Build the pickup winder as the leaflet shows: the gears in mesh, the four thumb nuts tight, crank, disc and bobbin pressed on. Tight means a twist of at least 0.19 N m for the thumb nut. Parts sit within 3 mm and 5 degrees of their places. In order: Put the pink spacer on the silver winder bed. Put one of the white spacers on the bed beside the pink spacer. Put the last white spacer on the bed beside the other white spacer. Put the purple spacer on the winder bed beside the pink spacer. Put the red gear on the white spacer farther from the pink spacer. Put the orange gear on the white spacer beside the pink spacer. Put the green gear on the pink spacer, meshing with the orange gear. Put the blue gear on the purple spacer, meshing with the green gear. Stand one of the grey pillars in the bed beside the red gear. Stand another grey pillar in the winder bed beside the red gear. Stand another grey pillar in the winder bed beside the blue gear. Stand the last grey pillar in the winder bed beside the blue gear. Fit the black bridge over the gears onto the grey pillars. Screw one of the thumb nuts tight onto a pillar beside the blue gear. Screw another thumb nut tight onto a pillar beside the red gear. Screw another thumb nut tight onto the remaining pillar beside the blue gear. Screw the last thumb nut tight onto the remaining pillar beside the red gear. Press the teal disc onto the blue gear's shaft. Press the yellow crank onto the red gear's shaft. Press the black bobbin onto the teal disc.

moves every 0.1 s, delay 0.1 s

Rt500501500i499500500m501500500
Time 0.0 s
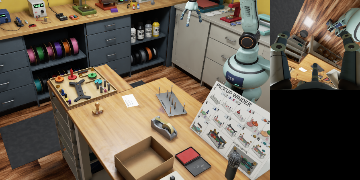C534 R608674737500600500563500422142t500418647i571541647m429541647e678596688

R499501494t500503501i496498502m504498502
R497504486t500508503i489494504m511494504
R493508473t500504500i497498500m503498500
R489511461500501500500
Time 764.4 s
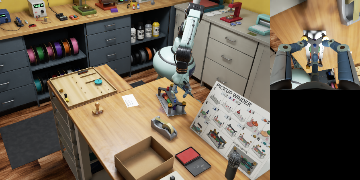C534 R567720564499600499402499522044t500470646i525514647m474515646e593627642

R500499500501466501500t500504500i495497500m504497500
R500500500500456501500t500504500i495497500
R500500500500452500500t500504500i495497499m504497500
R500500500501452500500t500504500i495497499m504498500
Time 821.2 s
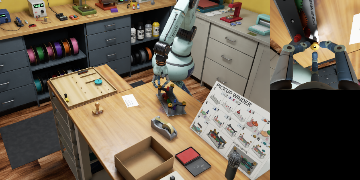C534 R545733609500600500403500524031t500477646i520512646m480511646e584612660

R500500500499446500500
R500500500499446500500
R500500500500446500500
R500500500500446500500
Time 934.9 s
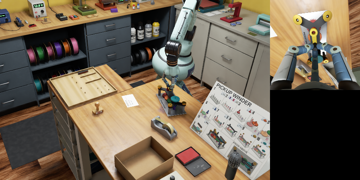C534 R560724593502600500592498462010t500487645i511507646m489507646e591613657

R500502499
R500502500
R500502500
R500502500
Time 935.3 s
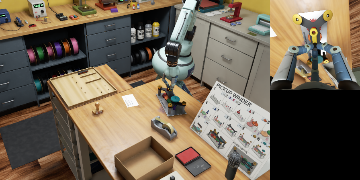C534 R560725592502600500592498462010t500487645i511507646m489507646e591613657

R500502500
R500503500
R500503500
R501502500
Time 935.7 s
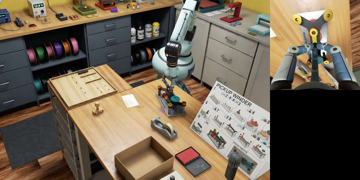C534 R560726592502600500592498462010t500487645i511507646m489507646e591614656

R501502499
R500502499i482490488m517489488
R500503500
R500503500
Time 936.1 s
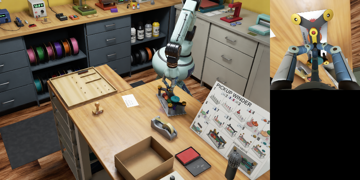C534 R560727592502600500592498462010t500487645i511507645m489507646e591614656

hold
hold
hold
hold
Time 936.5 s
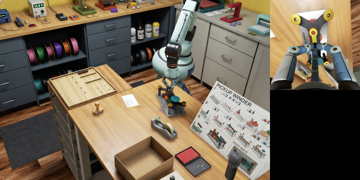C534 R560727592502600500592498462010t500487645i511507645m489507646e591614656

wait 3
R500501500t500507496i490495495m509494495
Rt500501500i499500500m501500500
Rt500498500i502501500m498501500
Rt500496500i503502500m497502500
Rt500491500i507504500m492504500
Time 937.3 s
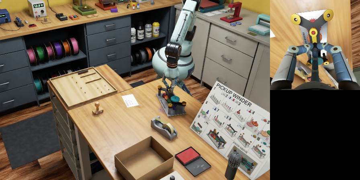C534 R560727592502600500592498462013t500486646i513508646m488508646e591614656

Rt500490500i508505500m492504500
Rt500494501i506503501m494503501
R499499500
R499494500
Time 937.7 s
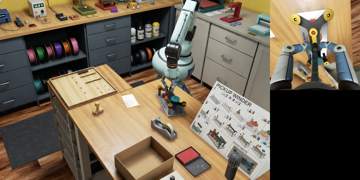C534 R560727592502600500592498462030t500476646i520512646m480511646e591614656

R500489500
R500486500
R500486500500501500500m501500500
R500491502500507500500t500504499i494497498m506497498
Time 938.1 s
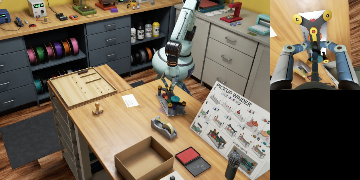C534 R560723592502600500592498462032t500476647i521512647m479512647e591613657

R499496504500513500500t500504500i497498500m503498500
R499499505500515500500t500507498i492495497m508495497
R499500505500516500500t500502501i499499501m501499501
R499500506500517500500t500503499i496498499m504497499
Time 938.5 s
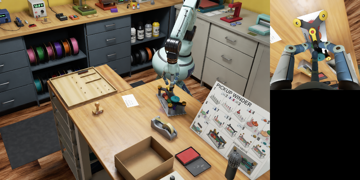C534 R560721594502600499584498445020t500482646i516509645m485509645e592611660

R499500506500516500500t500510496i488493494m512493494
R499500506500516500500t500501500i499500500m501500500
R499500506500516500500t500506498i493496497m507496497
R499500507500517500500t500498503i504502504m496502504
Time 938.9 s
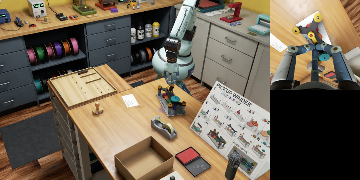C534 R559721596502600499570498428005t500488644i509505643m492505643e592610661

R498501508500518500500t500501502i501501503m499500503
R498502508501518500500t500501502i501501503m499501503
R499502508500518500500t500504501i498499501m503499501
R499503507500518500500t500505500i496498500m504498500
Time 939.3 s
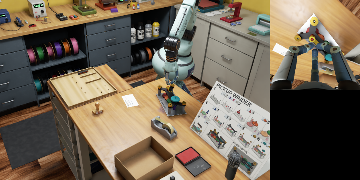C534 R558721599501600499549498413009t500487647i511507646m490506646e592609663

R498503507500517500500t500505500i496497500m504497500
R499504504500512500500t500506500i496497500m505497500
R500506501500506500500i496497500
R500508500500503500500t500507496i492495495m508495495
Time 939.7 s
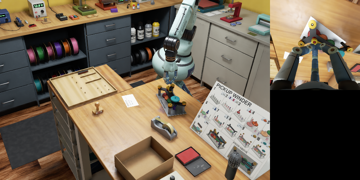C534 R558722602501600498527498404001t500492647i508505647m493504647e592608664

R500508500500502500500t500514492i483490489m517489488
R500505500t500521486i475485480m526484479
Rt500527482i469482473m532481472
Ri469482473m532481472
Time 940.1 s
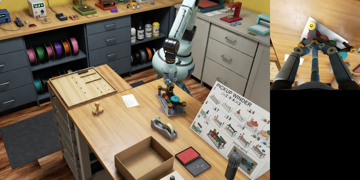C534 R558725602501600498523498403000t500495647i506503646m495504647e591609662

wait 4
R500502501m531481471
R500503501
R501504502
R501503502
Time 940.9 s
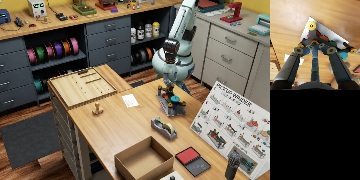C534 R558726602501600498524498403000t500495647i506503646m495504647e591609662

R500503501
R500504501
R500504500
R500503500
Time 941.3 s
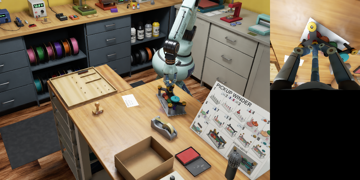C534 R558728603501600498524498403000t500495647i506503646m495504647e591610662

R500503500
R500504500
R500505500
R500506500
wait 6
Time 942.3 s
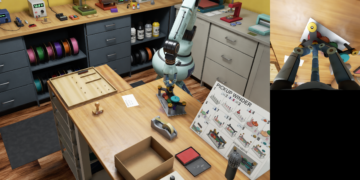C534 R558728603501600498524498403000t500495646i506504646m495504647e591610662

hold
R500508500
R500509499
R500510500
R500512500
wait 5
R500506499t500522486i473484478m527483477
R500501499t500519488i476486482m524485481
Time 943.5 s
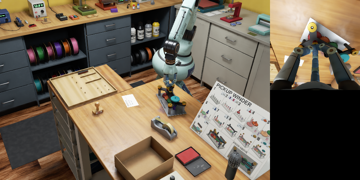C534 R558728603501600498524498403000t500495646i506504646m495504647e591610662

R500495499t500517490i479487484m522486483
R500488500t500516491i480488486m520487485
R496479502t500515491i481489487m519488486
R493475504t500515492i482490488m518489487
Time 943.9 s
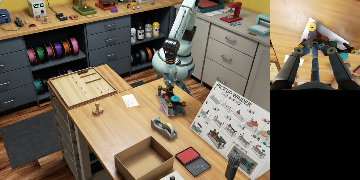C534 R558726603501600498524498403000t500494647i506503647m495504647e592609663

R495483503t500514492i483490489m517489488
hold
Ri484491489
Rt500514493m516490489
